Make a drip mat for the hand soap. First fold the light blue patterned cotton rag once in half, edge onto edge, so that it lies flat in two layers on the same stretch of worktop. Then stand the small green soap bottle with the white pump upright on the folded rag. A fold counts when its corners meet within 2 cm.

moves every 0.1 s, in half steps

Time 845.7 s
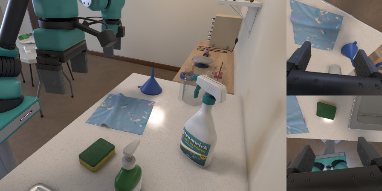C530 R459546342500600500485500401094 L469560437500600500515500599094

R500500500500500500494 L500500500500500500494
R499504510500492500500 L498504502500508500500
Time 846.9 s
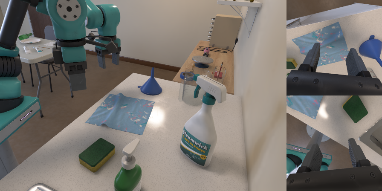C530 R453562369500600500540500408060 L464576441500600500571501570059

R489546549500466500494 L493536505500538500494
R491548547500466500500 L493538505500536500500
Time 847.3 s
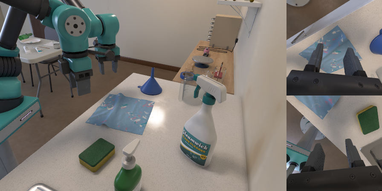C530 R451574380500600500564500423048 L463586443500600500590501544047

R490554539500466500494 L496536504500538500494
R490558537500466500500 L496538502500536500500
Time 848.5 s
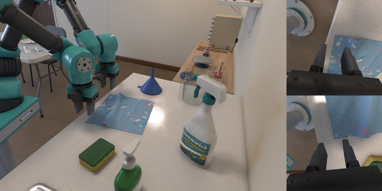C530 R448604393499600500597501476037 L461604443500600500597500476035

R500500500
hold
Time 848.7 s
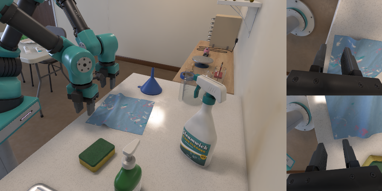C530 R448604393499600500597501476037 L461604443500600500597500476035

R502514500 L502514500
R504536502 L504538502
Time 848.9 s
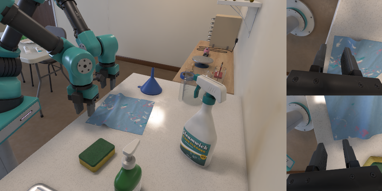C530 R449606393499600500597500475037 L462606444500600500597500476035

R504548504 L506550505
R502546504 L504548504
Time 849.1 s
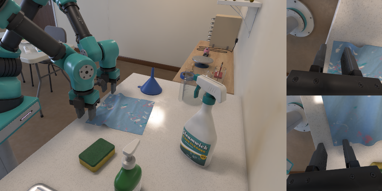C530 R449611394499600500597501475037 L462612444500600500597500476035

R502536502 L502538502
R500526500 L500526500
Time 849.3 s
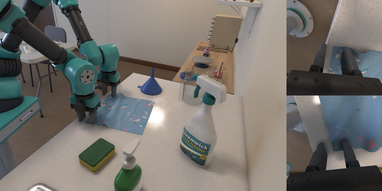C530 R449615394499600500597501475037 L462616444500600500597500476035

R498514500 L500514498
R498508500 L500506500
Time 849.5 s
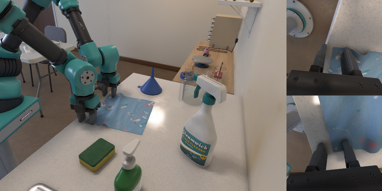C530 R449615394500600500597500475037 L462616444500600500597500476034

hold
hold
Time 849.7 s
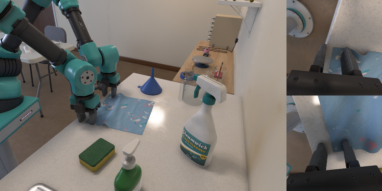C530 R449615394500600500597500475037 L462616444500600500597499476034

R498506500502500500485 L500502500500500502486
R500504500502500500472 L500502500500500502474
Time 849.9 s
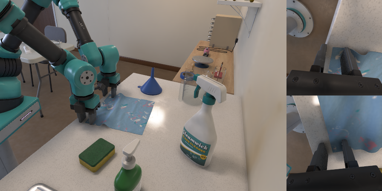C530 R449615394501600500597499475029 L462616444500600500597500476029

R500502498500500502500 L502502500
R500502500500500502476 L502502500500500500476
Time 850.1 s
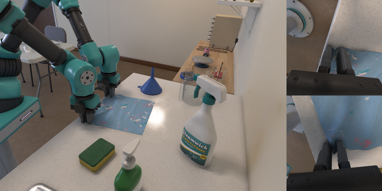C530 R449615394501600500597500475015 L463616444500600500597500476015

R502504500
L502502500
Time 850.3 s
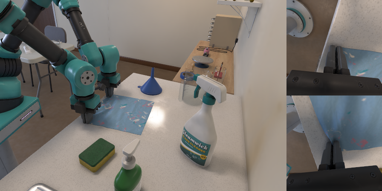C530 R449615394500600500597500475003 L463616444500600500597500476003

R500502498 L502500500
R498498500 L498498500
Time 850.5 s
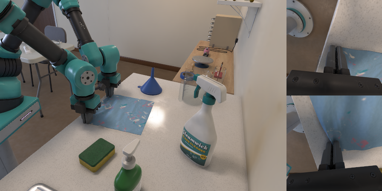C530 R449615393500600500597500475002 L463616444500600500597500476002

R481488504 L479486504
R461476510 L461474510
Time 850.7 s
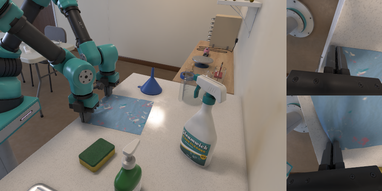C530 R446613394500600500597500475002 L460614445500600500597500476002

R448468514 L448468514
R446468514 L446470514
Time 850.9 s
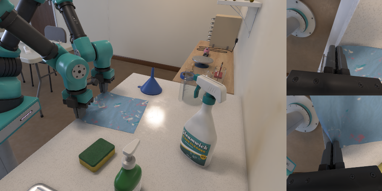C530 R441610396500600500597500475002 L454611446500600500597499476002

R453464511 L453466511
R467462506 L467462508
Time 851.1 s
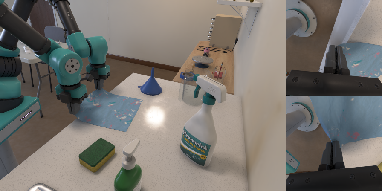C530 R436606397500600500597500475002 L449607447501600500597499476002

R496460502 L496460502500500502500
R525462495 L525460495
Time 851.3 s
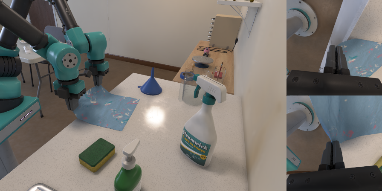C530 R437601397500600500597500475002 L450602447500600499597500476002

R552468486 L551468490
R566478481 L566478485
